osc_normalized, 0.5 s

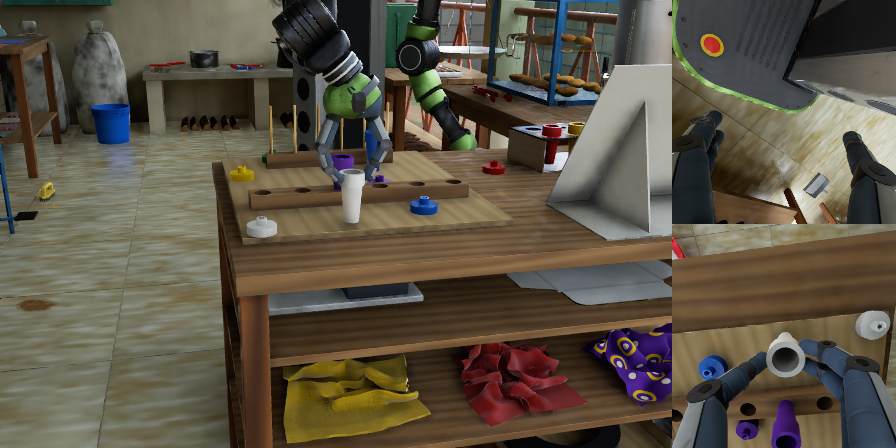R 656 -537 898, 9 -4 -99, -41 -91 0, 31, tips 0 -24 144, 12 25 146, -12 24 146. L 37 206 525, -38 -14 -91, -86 -32 41, 126, tips 0 75 145, 12 -74 147, -12 -74 146. Base. Camera 1486 -1169 1179, -76 55 -33, 58 81 1

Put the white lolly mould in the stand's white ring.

[-0.075, 0.622, 0.209, 0.000, 0.000, 0.000, 0.74, 0.000, 0.000, 0.000, 0.000, 0.000, 0.000, 0.000, 0.000, 0.000, 0.000, 0.000, 0.000, 0.000, 0.000, 0.000, -1.00, 0.000, 0.000, 0.000, 0.000, 0.000, 0.000, 0.000, 0.000, 0.000, 0.000, 0.000, 0.000]
